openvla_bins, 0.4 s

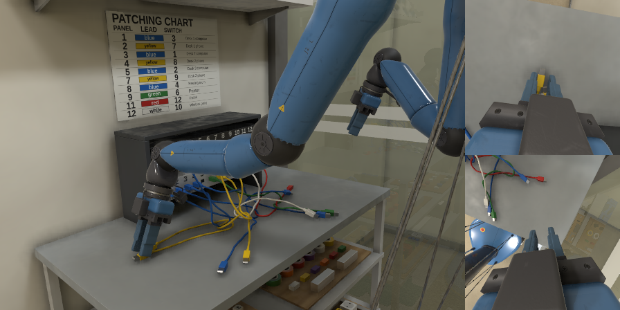R 378 -80 1175, -30 85 43, 14 -40 91, 24. L -211 218 876, -26 96 -6, -69 -14 71, 24. Base. Camera 437, -4 -97 -24

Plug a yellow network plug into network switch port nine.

128 128 128 128 128 128 64 132 131 131 128 128 128 64 128 128 128
